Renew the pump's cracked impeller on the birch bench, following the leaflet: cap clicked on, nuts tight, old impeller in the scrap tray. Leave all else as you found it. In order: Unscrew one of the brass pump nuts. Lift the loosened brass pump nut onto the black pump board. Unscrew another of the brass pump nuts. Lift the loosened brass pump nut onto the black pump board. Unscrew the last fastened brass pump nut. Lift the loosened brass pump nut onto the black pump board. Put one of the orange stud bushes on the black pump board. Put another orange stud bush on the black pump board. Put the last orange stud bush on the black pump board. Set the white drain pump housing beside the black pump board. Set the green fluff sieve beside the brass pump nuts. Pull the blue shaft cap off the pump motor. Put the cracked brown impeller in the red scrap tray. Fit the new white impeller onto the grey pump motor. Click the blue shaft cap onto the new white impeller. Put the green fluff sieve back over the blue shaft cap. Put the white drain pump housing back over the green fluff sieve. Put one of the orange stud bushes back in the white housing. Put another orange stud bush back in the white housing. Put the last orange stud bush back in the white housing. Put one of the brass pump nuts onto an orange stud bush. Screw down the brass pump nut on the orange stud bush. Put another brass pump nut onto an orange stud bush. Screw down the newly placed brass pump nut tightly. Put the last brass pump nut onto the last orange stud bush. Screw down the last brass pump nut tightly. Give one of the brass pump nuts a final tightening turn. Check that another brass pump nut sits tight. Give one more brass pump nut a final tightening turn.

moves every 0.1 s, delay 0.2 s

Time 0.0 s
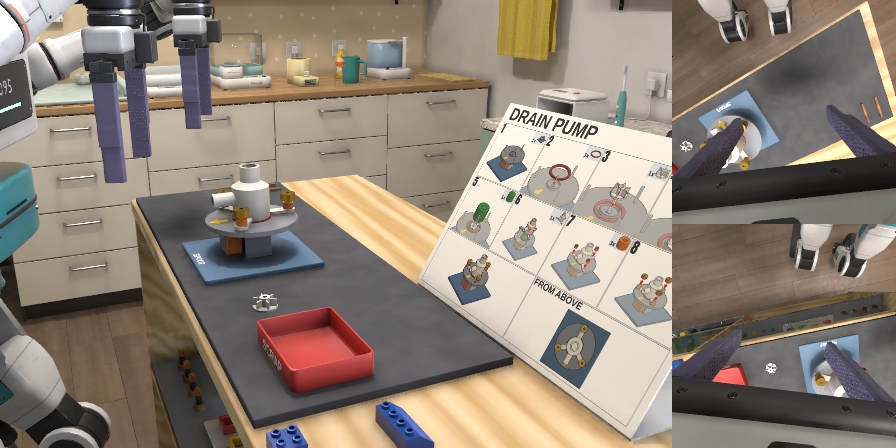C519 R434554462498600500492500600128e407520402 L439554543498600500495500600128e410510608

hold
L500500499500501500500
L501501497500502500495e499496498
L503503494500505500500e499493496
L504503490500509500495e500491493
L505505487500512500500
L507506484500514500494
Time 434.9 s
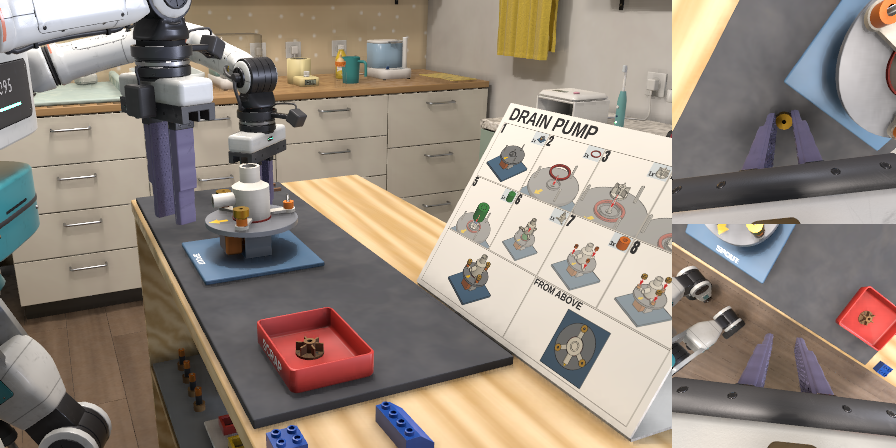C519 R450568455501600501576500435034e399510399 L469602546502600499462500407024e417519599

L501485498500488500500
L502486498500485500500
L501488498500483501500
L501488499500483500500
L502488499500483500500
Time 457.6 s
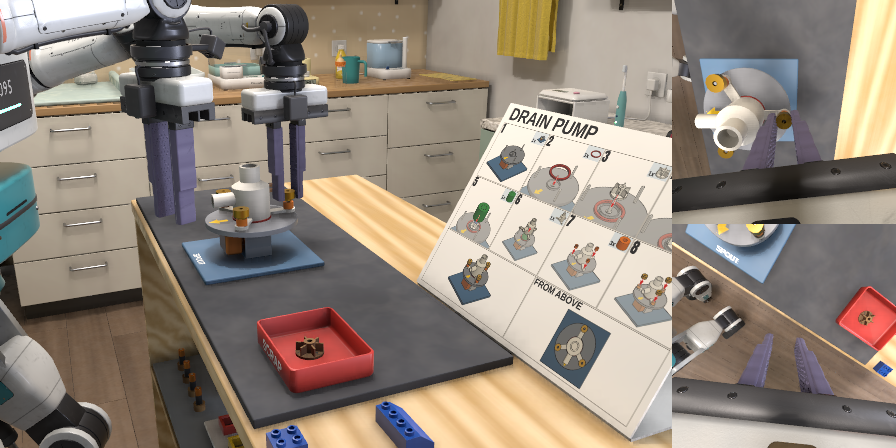C519 R450568455501600501576500435034e399511399 L479580516499600503587499549022e418516555

L500500500500546500500
L500500500500548500500
L500500500500548500500
L501500500500548500500e500499498
L501500500500548500500
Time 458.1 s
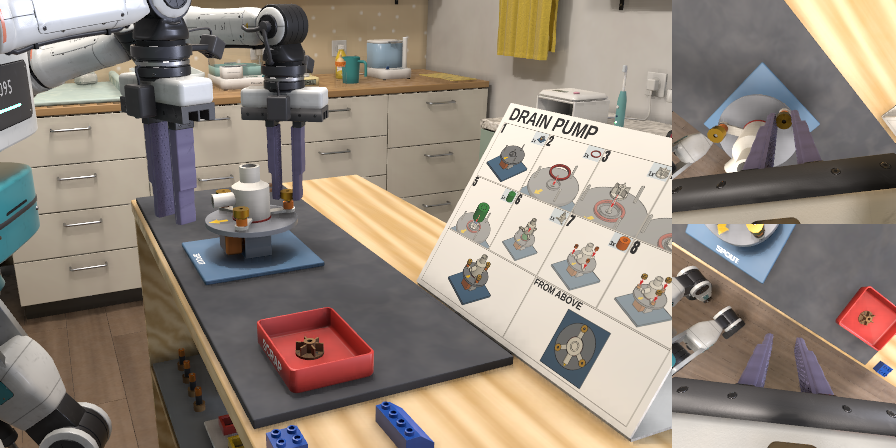C519 R450568455501600501576500435034e399511399 L481580517501600502596500471022e418517556

L500500500500548500500
L500500500500548500500
L500500500500549500500
L501500500500549500500
L501500500500548500500
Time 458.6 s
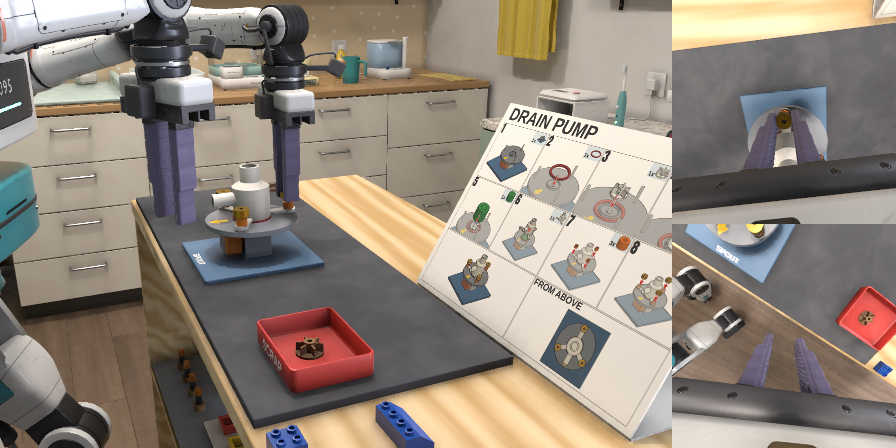C519 R450568455501600501576500435034e399511399 L483580517502600501534500406022e419517556

L501500500500548500500
L501500500500548500500
L501500500500548500500
L501500499500548500500
L500500499500548500500
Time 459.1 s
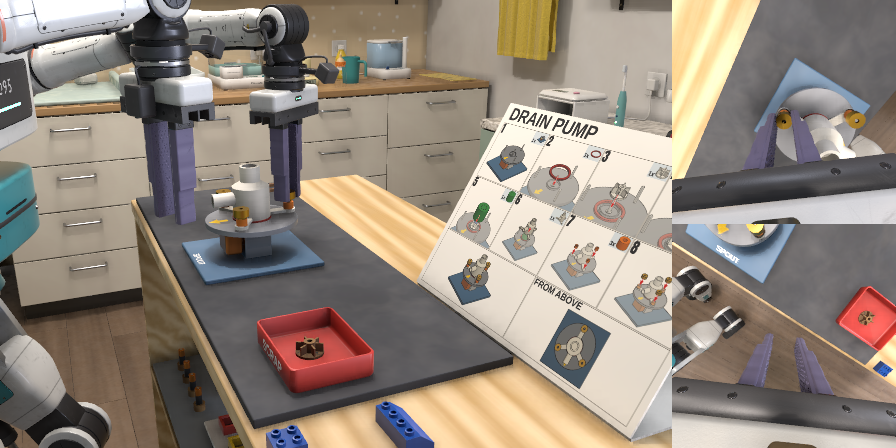C519 R450568455501600501576500435034e399511399 L484580515502600499445500417022e419518556

L500501499500548500500
L501500499500548500500
L501500499500548500500
L500500499499548500500
L500500499499548500500
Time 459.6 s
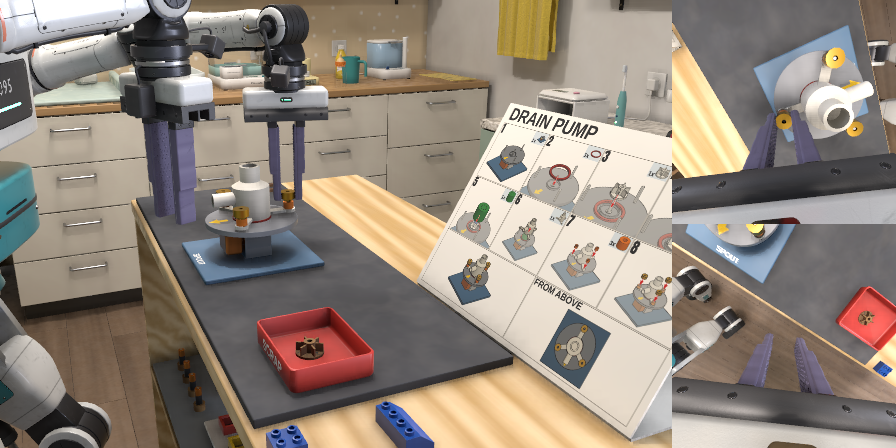C519 R450568455501600501576500435034e399511399 L483580512500600498400500494022e419519556

L500500499500548500500
L500500500500549500500
L500500500500549500500
L500500500500545500500
L500500500500527500500
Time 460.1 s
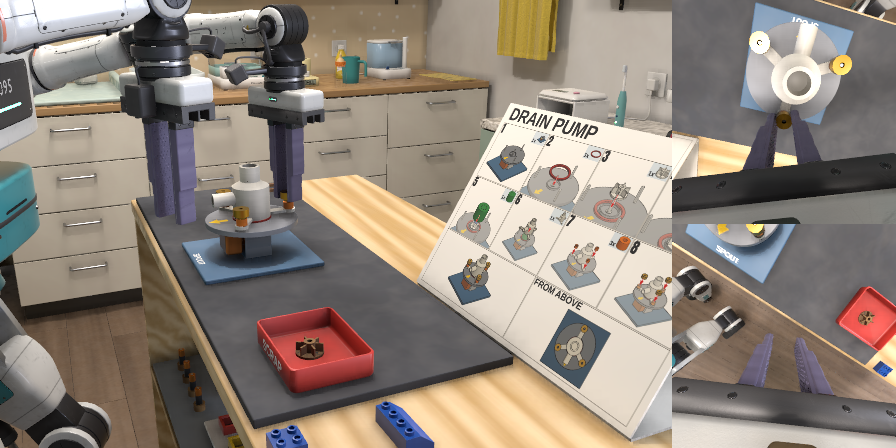C519 R450568455501600501576500435034e399511399 L481580512498600499436500577022e420520557

L500500500500509500500
hold
hold
L499500500500519500500
L499500500500538500500
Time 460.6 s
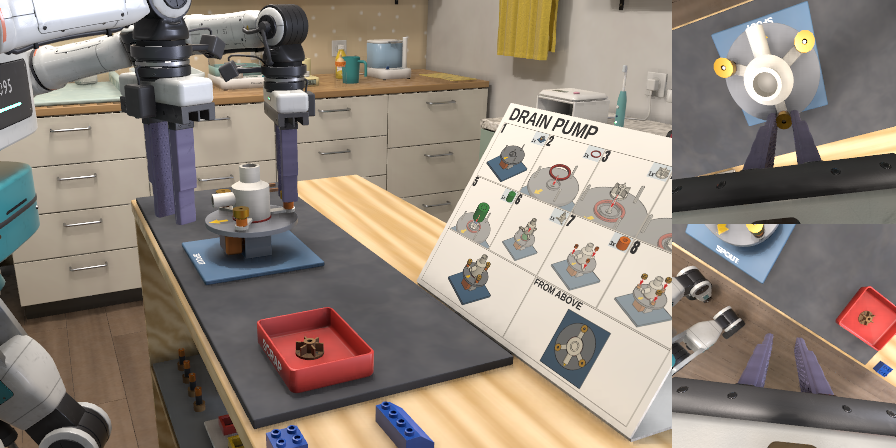C519 R450568455501600501576500435034e399511399 L480580513498600500474500597022e420520557

L499500500500538500500
L499500500500531500500
L499500500500521500500
L499500500500513500500
hold
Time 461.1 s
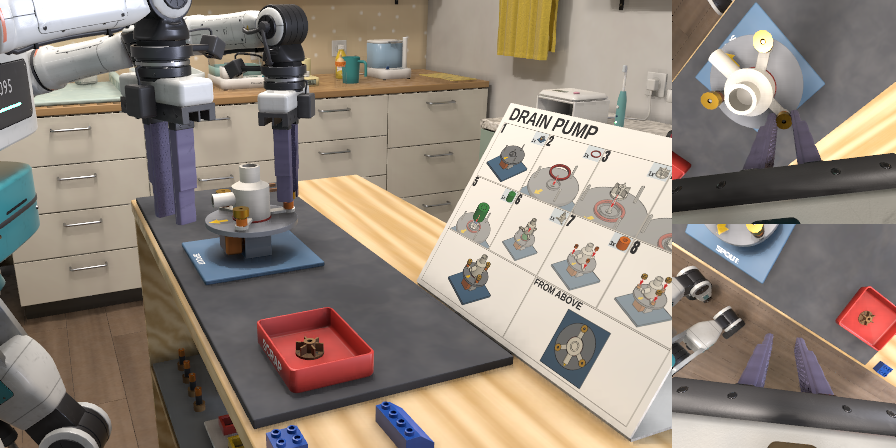C519 R450568455501600501576501435034e399511399 L479581514498600501526500597022e420521558

hold
hold
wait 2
L499500500500500501514
L499500500500500501509
L499500500500500500500
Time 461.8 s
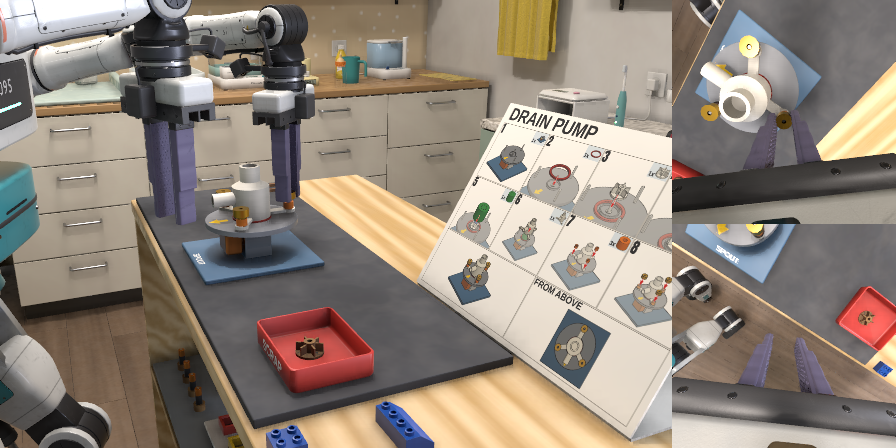C519 R450568455501600501576501435034e399511399 L479581514498600501537500593022e420521558

hold
hold
hold
L500500499500498500500
L500499500500494500500
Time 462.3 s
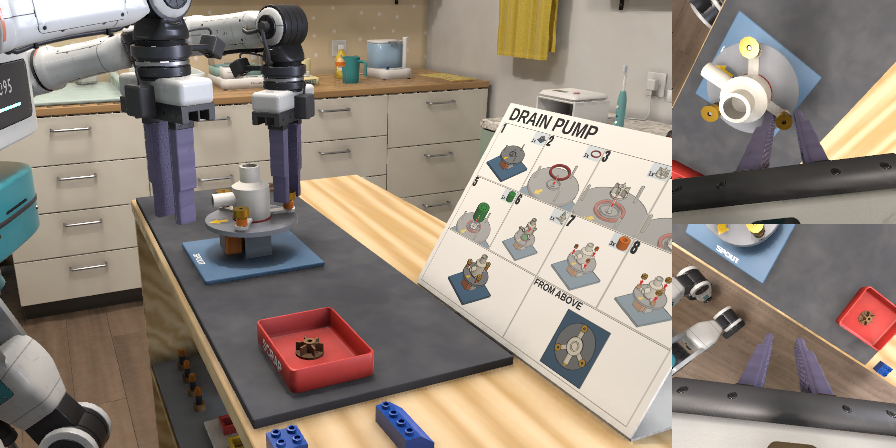C519 R450568455501600501576500435034e399511399 L478581514498600501537500593031e420521558

L500500500500487500500
L501500500500478500500
L500500500500469500500e498496497
L500500500500460500500
L500500500500455500500
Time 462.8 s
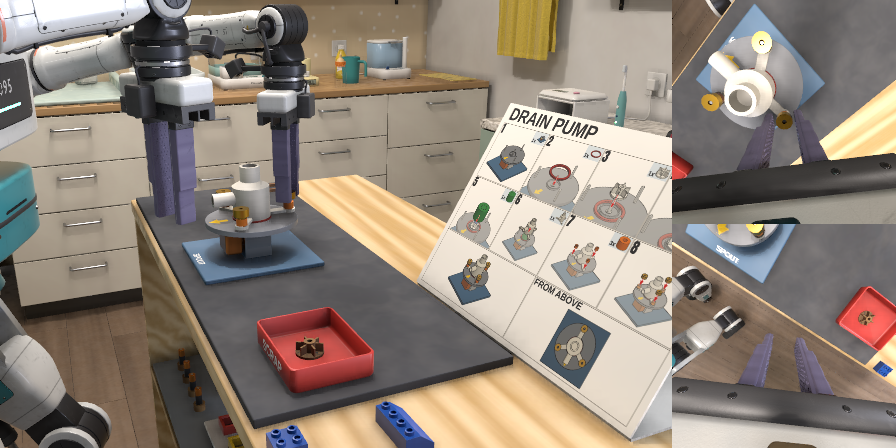C519 R450568455501600501576500435034e399511399 L479580513498600501518500598031e420521557

L500500500500453500500
L500500500500452500500
L501500500500452500500
L501500500500452500500
L500500500500452500500
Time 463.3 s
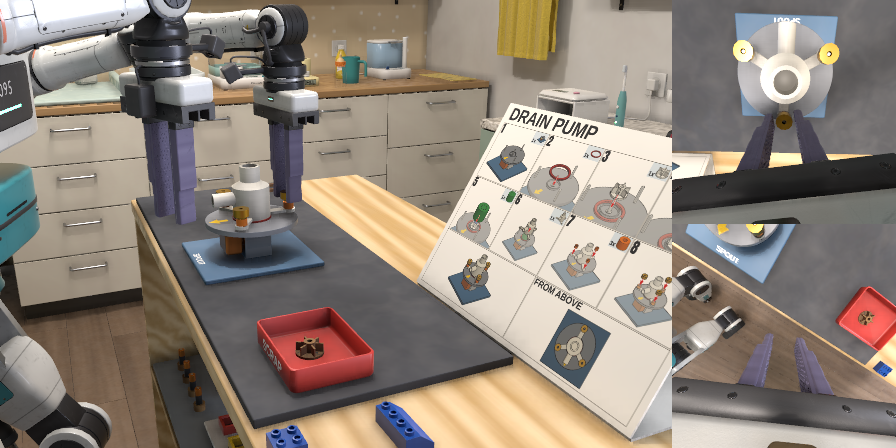C519 R450568455501600501576500435034e399511399 L480580512498600499438500578031e419520556

L500500500500452500500
L500500500500452500500
L499501500500452500500
L500500500500452499500
L500500500500452499500
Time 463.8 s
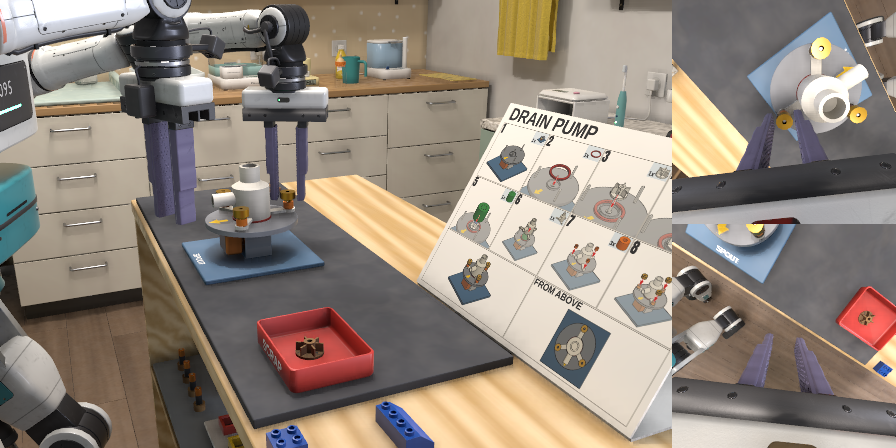C519 R450568455501600501576500435034e399511399 L483581512499600498400499497031e419520555

L500500500500452500500
L500500501500452500500
L499500500500452500500
L500500500500452500500
L500500500500452500500e499495500
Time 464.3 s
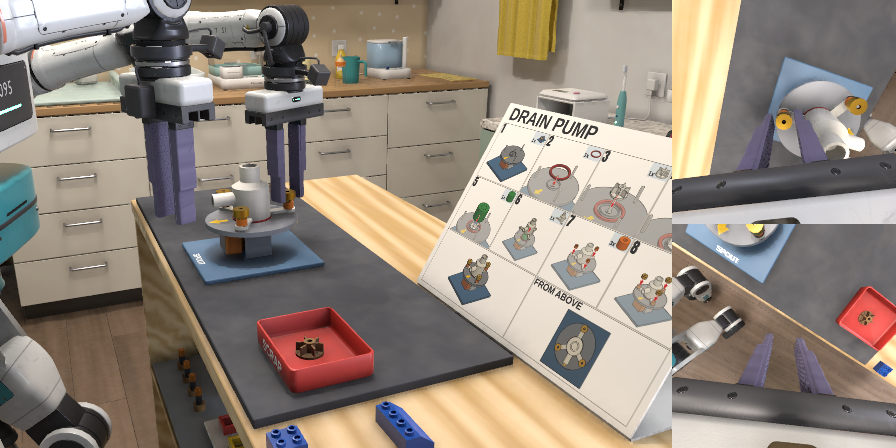C519 R450568455501600501576500435034e399511399 L484581514502600499443500418031e419519556

L500500500500452500500
L501500500500452500500
L501500500500452500500
L500500500500452500500
L500500500500452500500
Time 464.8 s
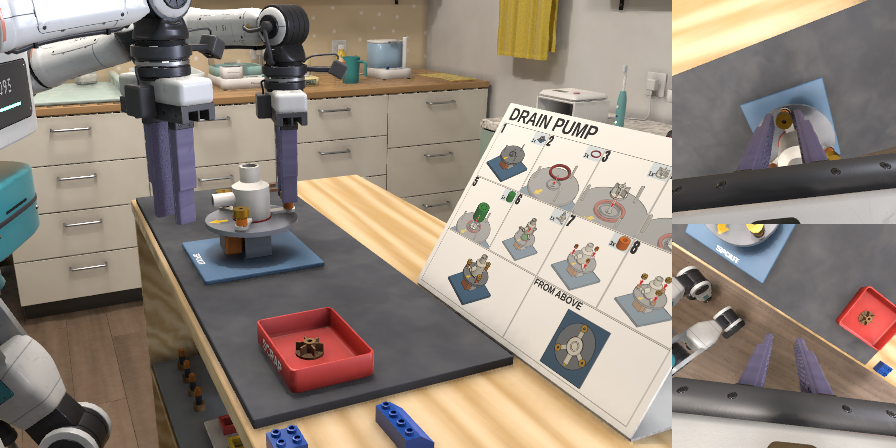C519 R450568455501600501576500435034e399511399 L483581517502600501531500405031e419518555

L500500500500452500500
L500500500500452500500
L500499500500452500500
L500500500500452500500
L500501500500453500500
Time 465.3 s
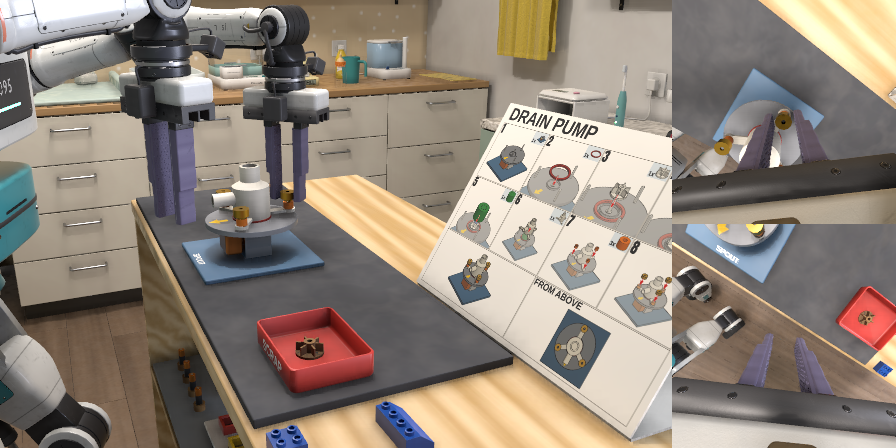C519 R450568455501600501576500435034e399511399 L481581517501600502595500468031e419517556

L500500500500458500500
L499499500500465500500
L499500500500474500500
L500500500500484500500
L500500500500492501500
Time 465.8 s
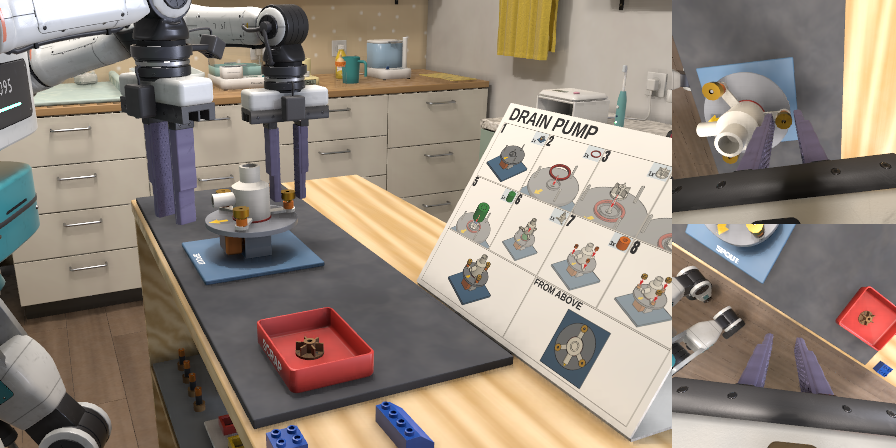C519 R450568455501600501576500435034e399511399 L479581516499600502588500548031e418515556

L500500500500497501500
hold
hold
L500500500500500500469
hold
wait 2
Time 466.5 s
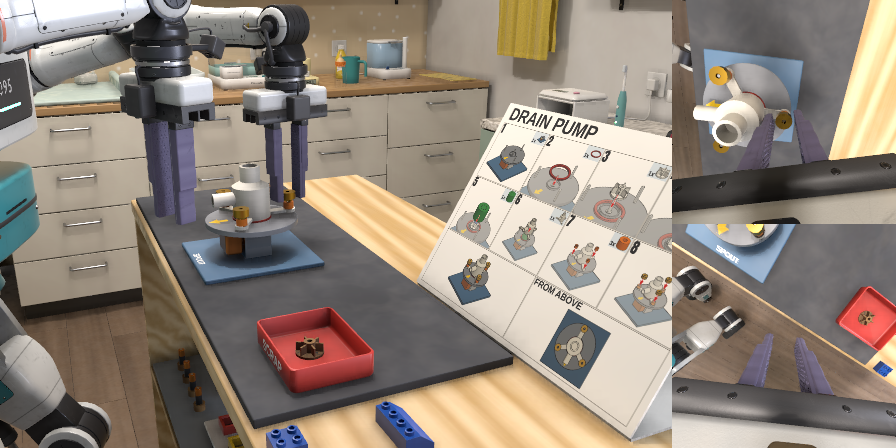C519 R450568455501600501576500435034e399511399 L479580516498600502579500562031e418516555

hold
hold
L500500500500502500500
L500500500500506500500
L500500500500514500500
L500500500500522500500
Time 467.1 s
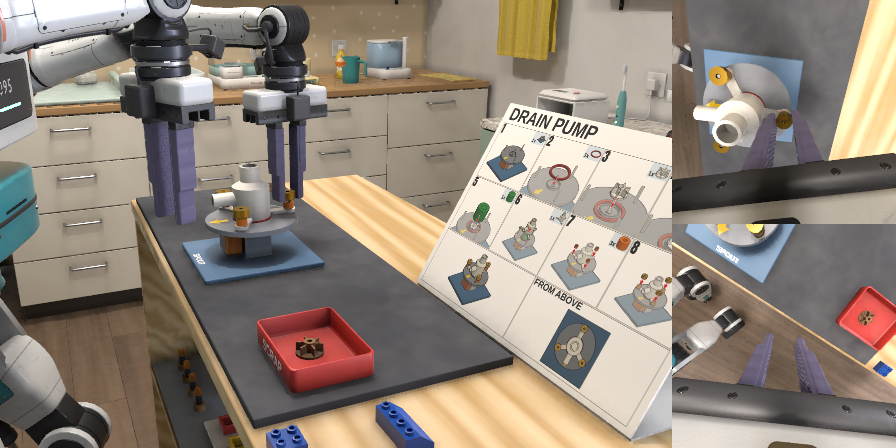C519 R450568455501600501576500435034e399511399 L479581516498600502579500561024e418516555

L500500500500531500500
L500500500500539500500
L500500500500545500500
L500500500500547500500
L500500500500548500500
